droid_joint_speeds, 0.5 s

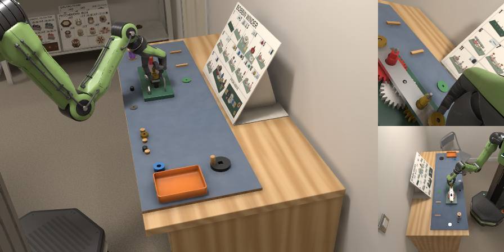R joints 18 8 112 -95 12, 540 -216 77, -1 -1 -100, 98 -21 -1, 13, tips 16 27 125, 15 65 126, 7 45 69, -10 41 63. Torso joints 700. Base. Camera -373 -1304 780, 58 60 -55, 68 -73 -6

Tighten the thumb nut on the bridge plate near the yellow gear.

[0.00, 0.00, 0.00, 0.00, 0.00, 0.94, -0.036, 0.015, 0.000, 0.032, -0.014, 0.000, 0.000, 0.000, 0.000, 0.000, 0.000, 0.000, 0.000, 0.000, 0.000, 0.000]
